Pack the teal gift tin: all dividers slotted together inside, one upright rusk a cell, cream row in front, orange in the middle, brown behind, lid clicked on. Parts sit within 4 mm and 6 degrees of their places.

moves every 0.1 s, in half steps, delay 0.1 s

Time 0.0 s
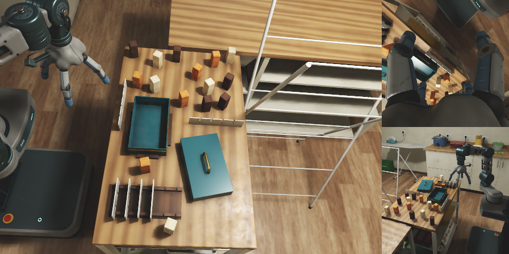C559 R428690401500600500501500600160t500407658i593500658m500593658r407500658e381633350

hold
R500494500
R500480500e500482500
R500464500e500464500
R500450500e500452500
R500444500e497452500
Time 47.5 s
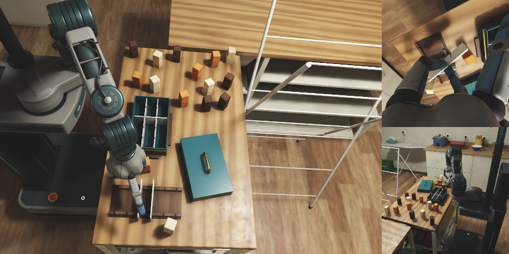C559 R475721336502600497591499541000t500490656i627500635m500507656r374500636e442629397

R510494557498464499500
R509496559500466497500
R508496560498464499500
R509498559498464499500
R509498559500464500500
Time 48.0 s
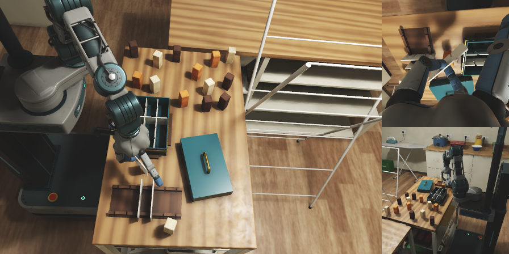C559 R478719351504600496573500569000t500490656i627500635m500507656r374500636e437625408

R510500557501464498500
R512500558500462497500
R511500560500464497500
R508500560498464499500
R509502559500464497500
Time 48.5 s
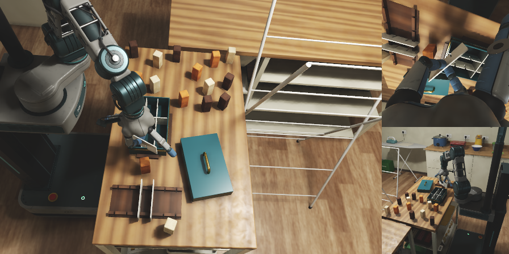C559 R480719367507600497546500589000t500490656i627500635m500507656r374500636e433622417

R510502557500464497500e478498526
R510504557500464497500e478502524
R509506559500464497500
R509512556501466498500
R509516549501470498500
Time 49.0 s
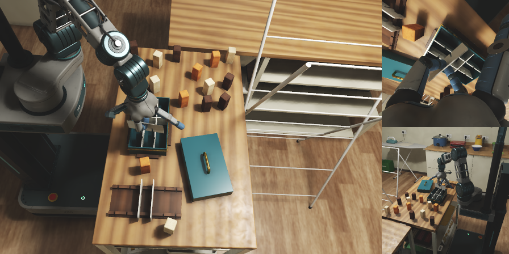C559 R483720382510599499515500599000t500490656i627500635m500507656r374500636e428622424

R506514529
R502508511500494500500
hold
hold
hold
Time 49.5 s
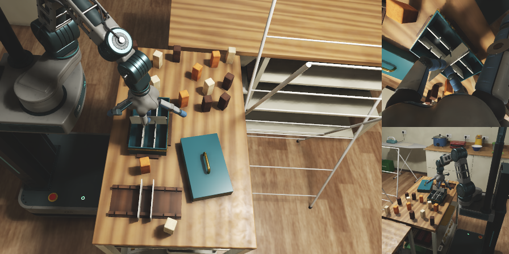C559 R484723389510599500501500600000t500490656i627500635m500507656r374500636e427622426

R502502497498500499500
R505506496497500498500
R504516498
R500522500
R496518499
R491508499
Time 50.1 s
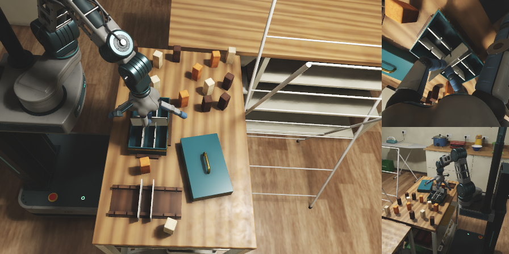C559 R485726389511599499501501600000t500490656i627500635m500507656r374500636e428623425

R496504499501500506500
R504506501499500512500
R510510500499500514500
R510510500499500514500
R506508499500500510500
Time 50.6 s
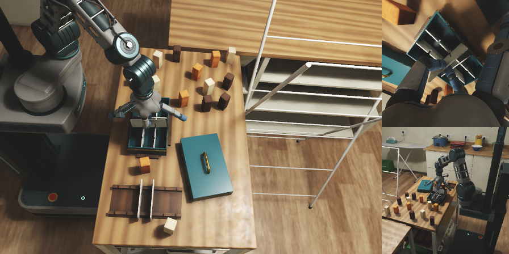C559 R485728389505600499501501600000t500490656i627500635m500507656r374500636e432624424

R506508499
hold
R502502501
hold
hold
